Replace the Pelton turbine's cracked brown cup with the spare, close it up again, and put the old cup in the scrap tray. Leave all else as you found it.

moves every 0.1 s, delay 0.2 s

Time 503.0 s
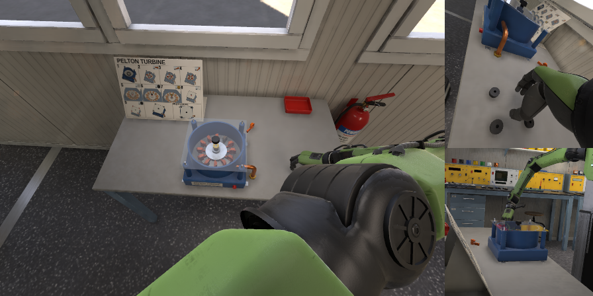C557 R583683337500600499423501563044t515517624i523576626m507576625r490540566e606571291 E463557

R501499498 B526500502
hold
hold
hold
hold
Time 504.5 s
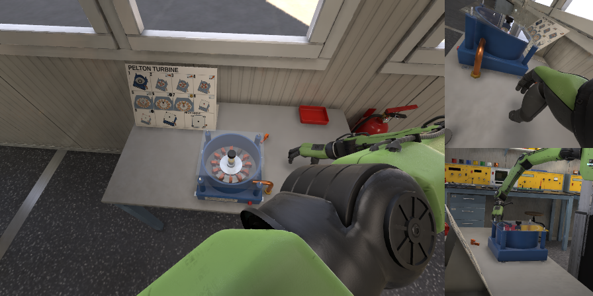C557 R578672343486599494415491551052t515514624i523580626m507581625r490540566e605566298 E463557

R476465513496487509500
R472466512496487508500
R469468511497487507500
R465470509498488506500
R462472507498488505500
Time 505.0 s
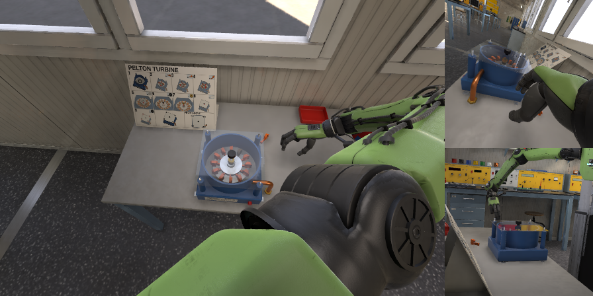C557 R567656349473595484408479533052t515514624i523580626m507581625r490540566e601560307 E463557

R459475505498488503500
R458478502499489501500
R457483499501491500500
R455486497502492498500
R454490493503493497500
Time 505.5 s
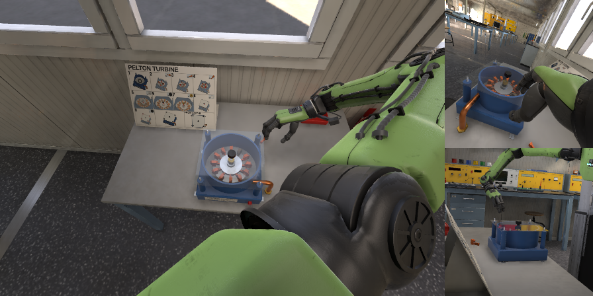C557 R545641352472593474404474511052t515514624i523580626m507581625r490540566e592549320 E463557

R455493491505494496500
R458498488506495494500
R462500486507497493500
R467503486508499493500
R473503486509500493500
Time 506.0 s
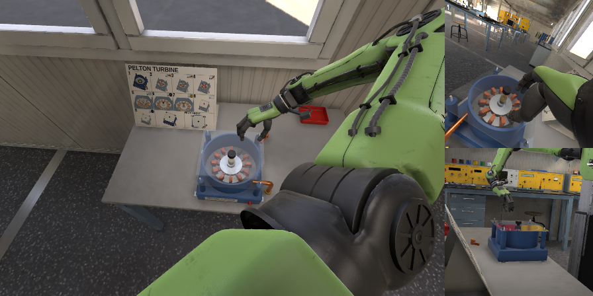C557 R522637347483596479402482498052t515514624i523580626m507581625r490540566e582539328 E463557

R479504487509500493500
R484504488508501494500
R489504491507501495500
R493503493506501496500
R496502495505501497500
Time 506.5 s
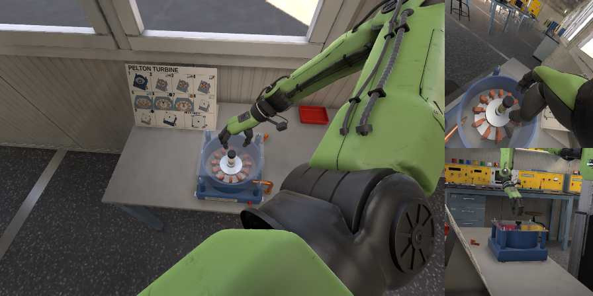C557 R511640341496600494400496497052t515514624i523580626m507581625r490540566e575533332 E463557

R498501496503501498500
hold
hold
hold
R500502500
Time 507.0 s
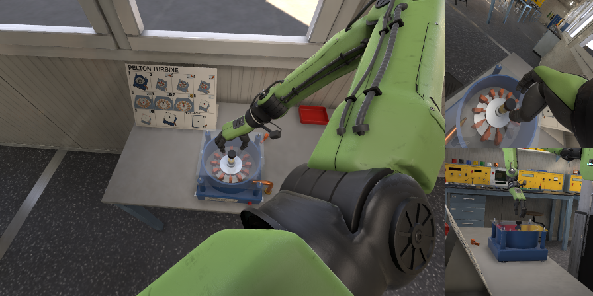C557 R509641340500600500400500498052t515514624i523580626m507581625r490540566e574532333 E463557

R499509500e499509500
R499517500e499517501
R499522500e499521501
R500520500e499519500
R500513500e499513500
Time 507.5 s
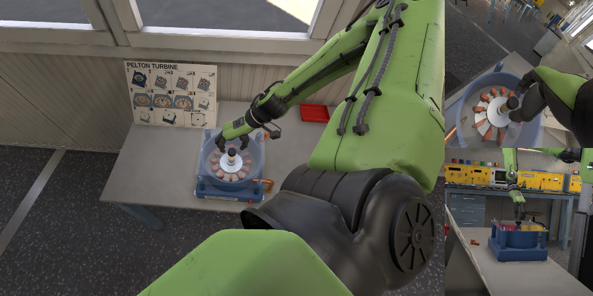C557 R509641340500600500400500498052t515514624i523580626m507581625r490540566e574532333 E463557

hold
hold
hold
hold
hold
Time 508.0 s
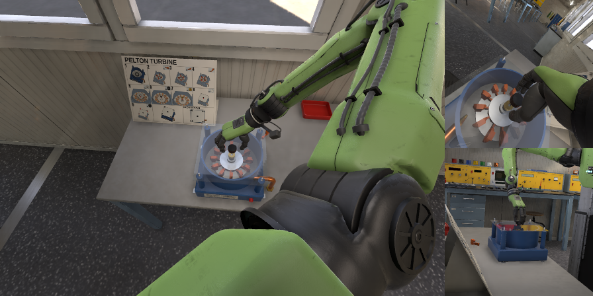C557 R509641340500600500400500498052t515514624i523580626m507581625r490540566e574532333 E463557

Rt500505500i500495500m500496500
R499500499t500506500m500495500
Ri500495500m500495500
Rt500504500i500494499m500495500
Rt500504500i500493499m500495500
Ri500494500m500495500
Rt500504500i500496500m500495500
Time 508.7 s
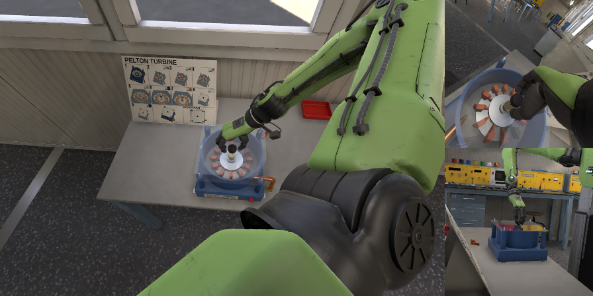C557 R509641340500600500400500498038t515520624i523572625m507574625r490540566e574532333 E463557

Rt500504500i500496500m500495500
Rt500504500i500497500m500495500
Rt500504500i501500500m500497500
Rt500505499i500498499m500497499
Rt501515496i499492498m499493497r500500498
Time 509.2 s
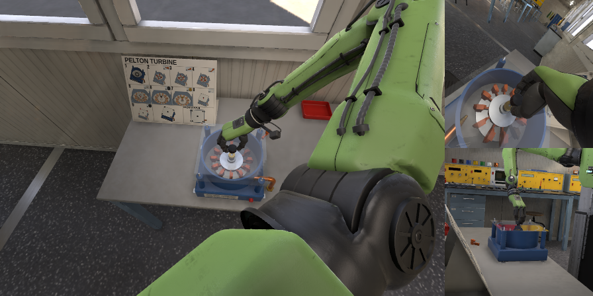C557 R509641340500600500400500498027t515526624i524567625m507567626r490540566e574532333 E463557

Rt502524492i498488497m499488495r500500497
hold
Rt502524492i498488496m500487495r500500497
Ri498487496r500500497
Rt503524492
Rt503525492m499486495r500500497
Rt503526491
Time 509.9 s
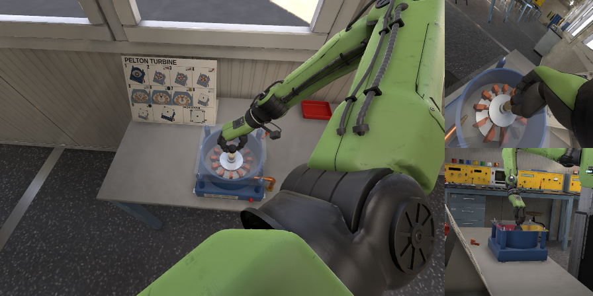C557 R509641340500600500400500498024t515527624i524566625m507566625r490540561e574533333 E463557

Ri498486496m499486494r500501497
R500495500t503527490e499495501
R500487500r500501498e499486501
R500480500e499480500
R500477499e499478500
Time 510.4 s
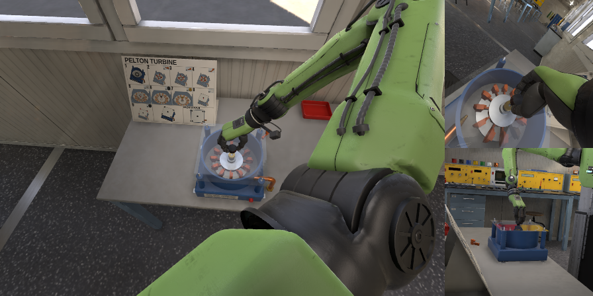C557 R509641339500600500400500498024t515527624i524566625m506566625r490541558e574532333 E463557

R500481499r500501499e499481500
R500489500
R499497500
hold
hold
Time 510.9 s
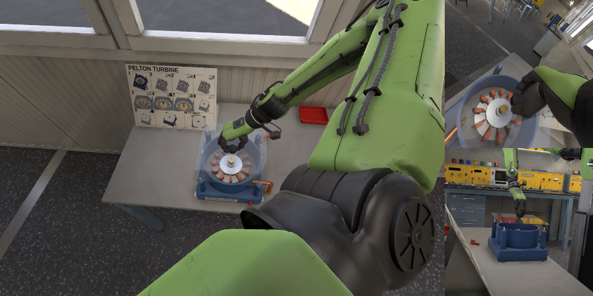C557 R509641340500600500400500498024t515527624i524566625m506566625r490542556e574533333 E463557

hold
hold
B503500506
B510500519
B518501536
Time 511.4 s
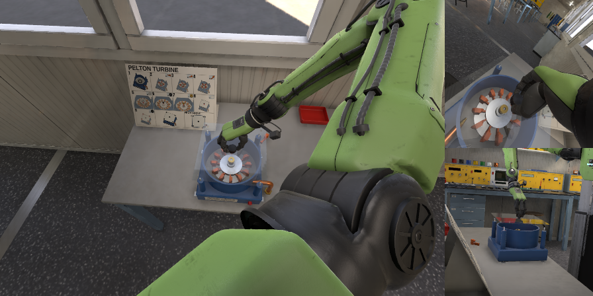C557 R509641340500600500400500498024t515527624i524566625m506566625r490543556e574533333 E463557

B526501551
R496500502 B531502562
R497499501 B535502569
B537503573
Rt501526490 B537502571
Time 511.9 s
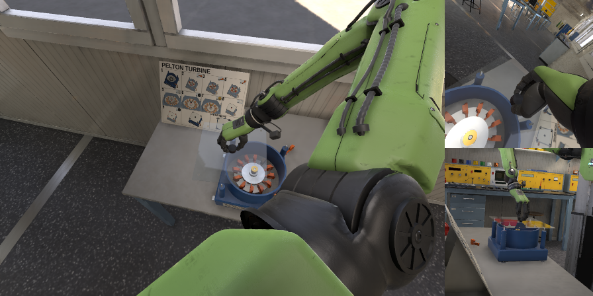C557 R509641339500600499400500498024t515527624i524566625m506566625r490543556e574532332 E463557

B534502566
B530502558
B524501548
B517501532
B509500516
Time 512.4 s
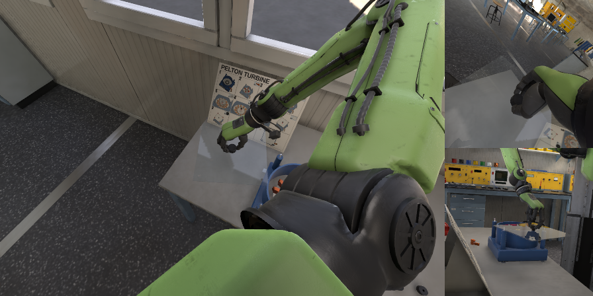C557 R509641339500600499400500498024t514527624i524565625m506566625r490543556e574532332 E463557

R502499498
hold
hold
hold
hold
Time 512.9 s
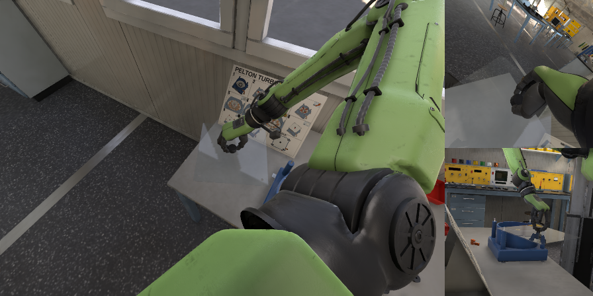C557 R509641340500600500400500498024t514527624i524565625m506566625r490543556e573533333 E463557

R499500500500503500500
R500500499500506500500
R500500499500509500500
R500500500500510500500
R499500500500511500500
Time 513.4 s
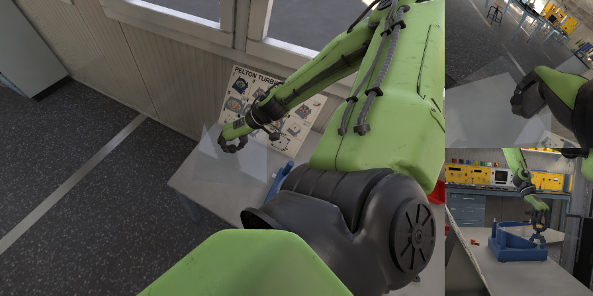C557 R509641340500600499400500506024t514527624i524565625m506566625r490543556e575534332 E463557

R499500500500512500500
R499500500501513500500
R499499500501513500500t503526491
R499499500500512500500
R499499499500510500500
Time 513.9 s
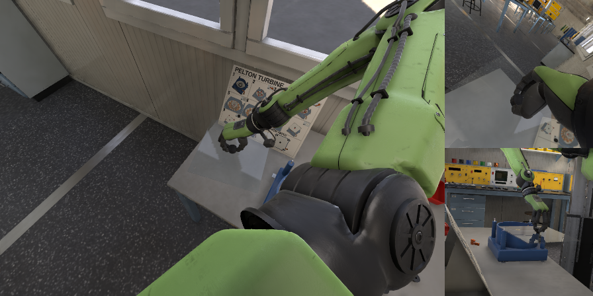C557 R509642340500600500404500528024t514527624i524565625m506566625r490543556e579536330 E463557

R499499499500509500500
R499499499500507500500
R500499500500504500500
hold
hold
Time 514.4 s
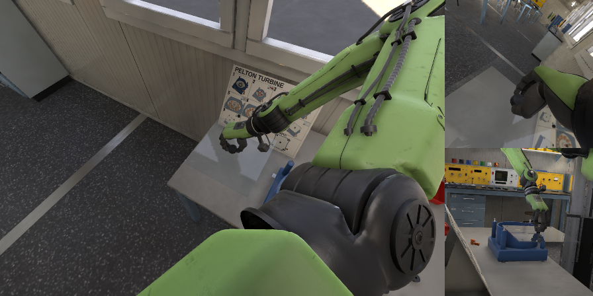C557 R509641340500600500409500541024t514527624i524565625m506566625r490543556e581537329 E463557

hold
hold
hold
R499499499
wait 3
R499501500
R499504500e498505501
R499510500e498510501
R499516500e499516501
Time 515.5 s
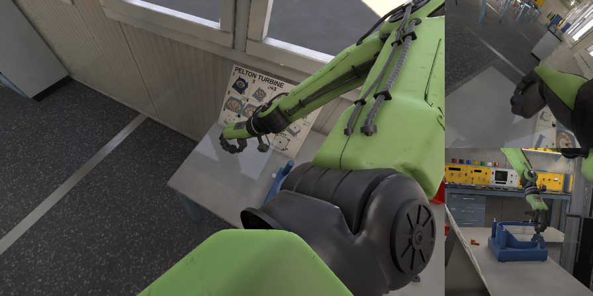C557 R509641340500600500409500541024t514527624i524565625m506566625r490543556e581537329 E463557

R499522500500501500500e499521500
R499526500e500523500
R499527499e500524500
R498526499e500523500
R497526500e500522500
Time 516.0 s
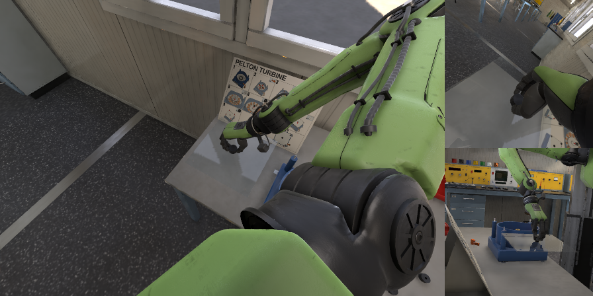C557 R509642340500600499409501542024t514527624i524565625m506566625r490543556e581537329 E463557

R497525500e499522500
R497526500e499522500
R497525500e499522500
R497524500e499522501
R497525500501500500500e499522500
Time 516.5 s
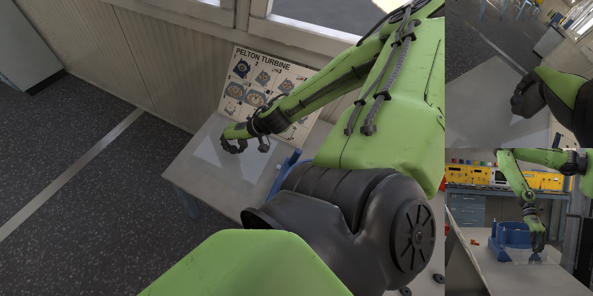C557 R509642339500600499409501542024t514527624i524565625m506566625r490543556e581536329 E463557

R497525500e499522500
R497525500e499522500
R497525500e499522500
R497524500e499522500
R497524500e499522500
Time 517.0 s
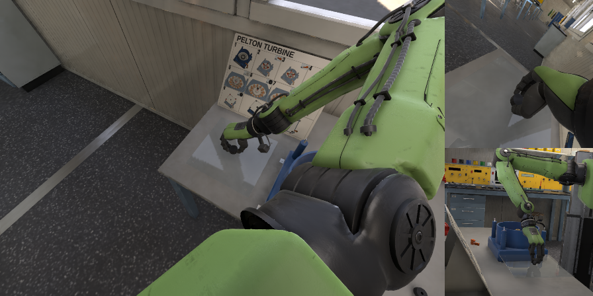C557 R509642340500600499409501541024t514527624i524565625m506566625r490543556e581538329 E463557

R497521500e499521501
R497516500e498518501
R498510500e498511501
hold
hold
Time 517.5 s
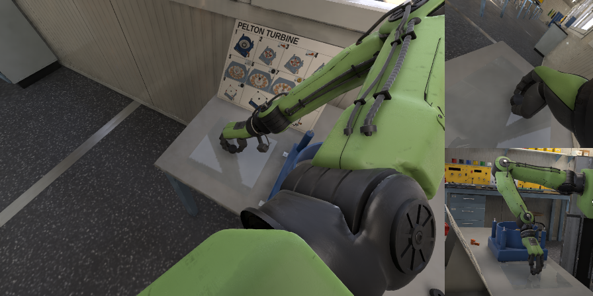C557 R509641340500600500409500542024t514527624i523565625m506566625r490543556e580537329 E463557

hold
hold
R500501500t502519494i499490497m500490496
Rt500506499i500497499m500497499
Rt500499500i500501500m500501500
Rt500498500i500503500m500502500
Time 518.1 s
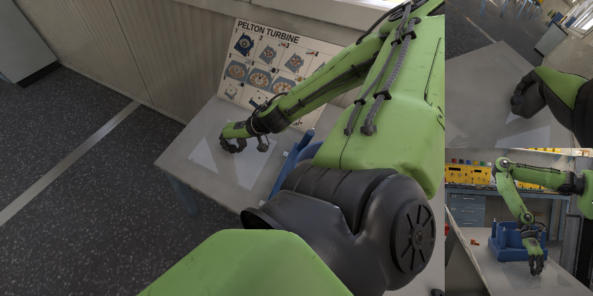C557 R509641340500600500409500542024t514527624i524565625m506566625r490543556e580537330 E463557

Rt500497500i500504500m500504500
Rt500496500i500505500m500505500r500500501
Rt500489500i500512500m500513500r500498505
Rm500510500r500497506
Rt501493500r500498506
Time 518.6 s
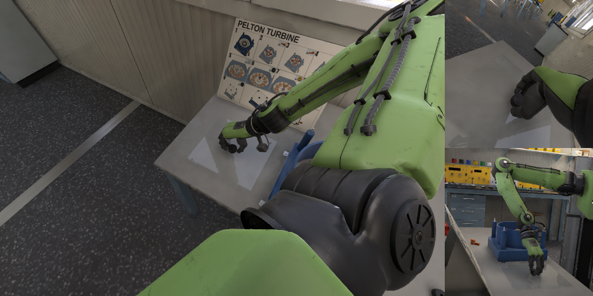C557 R509641340500600500409500542035t514521624i524571625m506571625r490542556e580537330 E463557

Rt501498500r500500505
Ri500501500r500500504
hold
hold
hold
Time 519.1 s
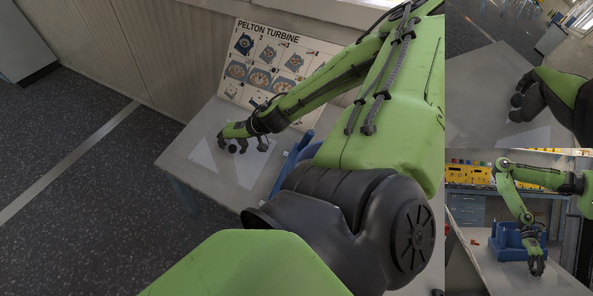C557 R509641340500600500409500542052t515513624i524580625m506580625r490540565e580537330 E463557

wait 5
R500496500e500496500
R500491500e500491500
R500484500e501484500
R500479500e500480500
R501474500e500477500
R501471499e499476500
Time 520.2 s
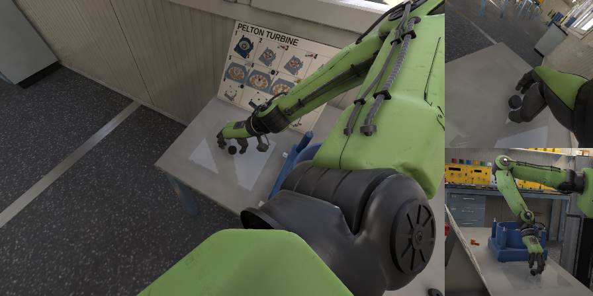C557 R508641340500600500409500542052t515513624i524580625m506580625r490540566e580535330 E463557

R501472499e499476500
R502474500e500477500
R503474500e500477500
R503475500e500478500
R503474499e500477500
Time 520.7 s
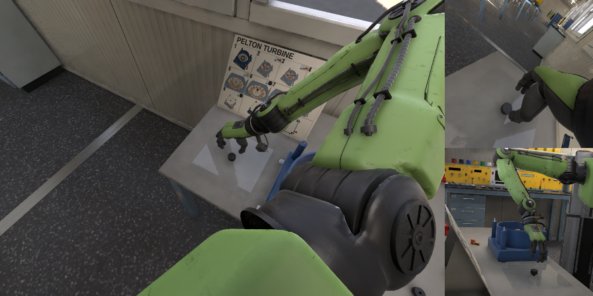C557 R508640340500600500409500542052t515513624i524580625m506580625r490540566e580535330 E463557

R503474499e500477500
R503474499e500477500
R503475500e500477500
R503474500e500477500
R502474500e500477500
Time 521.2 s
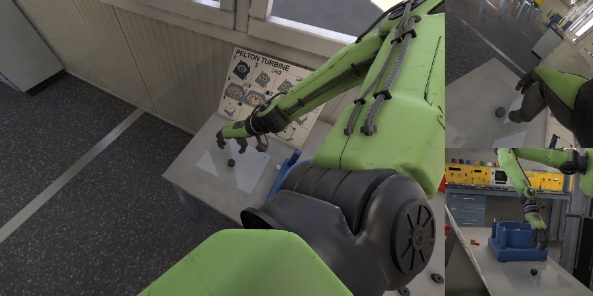C557 R508640340500600500409500542052t515513624i524580625m506580625r490540566e580535330 E463557

R502475499e500478500
R502479499e501479500
R502485500e501484499
R501492500
hold
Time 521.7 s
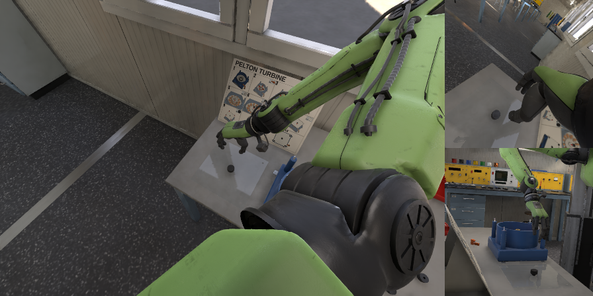C557 R509641340500600500409500542052t515513624i524580625m506580625r490540566e580536330 E463557

hold
hold
hold
B499500499
B495500490
B488500476
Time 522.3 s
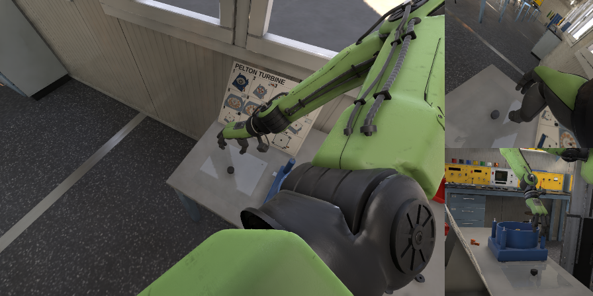C557 R509641340500600500409500542052t515513624i524580625m506580625r490540566e580537329 E463557

B479501459
R503499498 B472501444
B467502433
B464503428
B462503426
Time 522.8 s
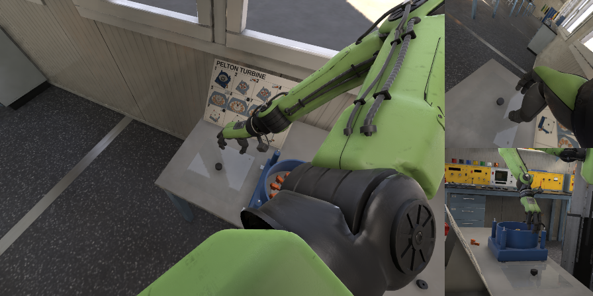C557 R509641340500600500409500542052t515513624i524580625m506580625r490540566e584537326 E463557

B463503429
B466502435
B471502445
B478501458
B486501474
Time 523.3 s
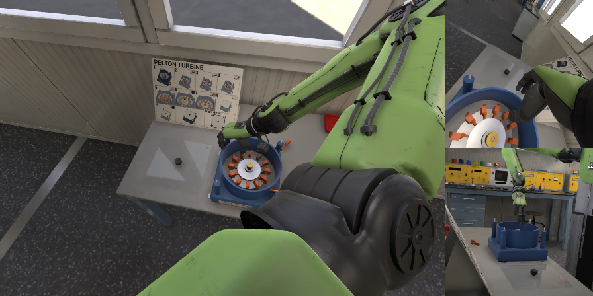C557 R509641340500600500409500542052t515513624i524580625m506580625r490540566e583537327 E463557

hold
R497500501
hold
hold
hold
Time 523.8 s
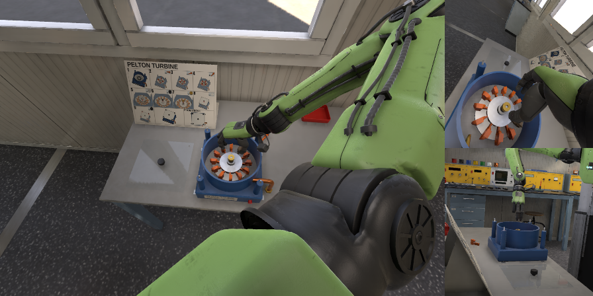C557 R509641340500600500409500542052t515513624i524580625m506580625r490540566e580537329 E463557

hold
R499500500500501499500
R499500501499503499500
R499499501499506498500
R500499500498508498500t500502500i500499500
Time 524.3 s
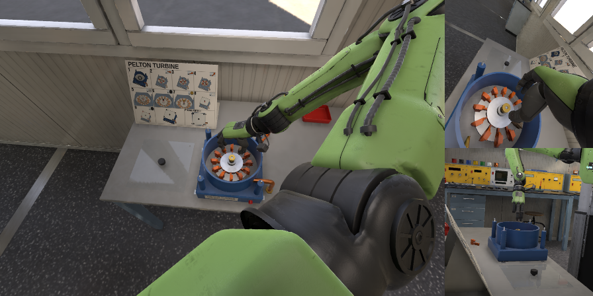C557 R508641340501600500409501543052t515513624i524580625m506580625r490540566e579536330 E463557

R500500499498510497500t500501500m501499500
R500500500498512496500m501500500
R500500500499514496500t500506500i500497500m500497500
R500500500499515497500t500501500i500499500m499500500
R501500500499515498500t500506500i499497500m500497500
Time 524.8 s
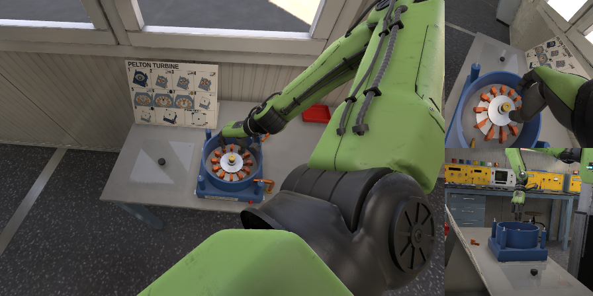C557 R509641340505600496419507558050t515514624i524579625m507580625r490540566e571532334 E463557

R501500500500515498500t500499500i499500500m500499500
R501500500501516498500i500500501
R500500500502516499500i501500500
R499500500502515500500
R499500499502513501500t500501500i500499499
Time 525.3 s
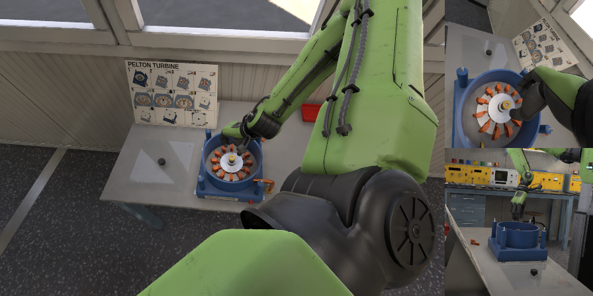C557 R509641340507600494439509579046t515517624i523578626m506577625r490540566e558528339 E463557

R500501499502511501500t500501500
R500501499502509501500
R499501499501506501500t500505499i500498500m500498499
R499500500501504501500t500501500i500501500m500500501
Rt500499500i500500501m500499500
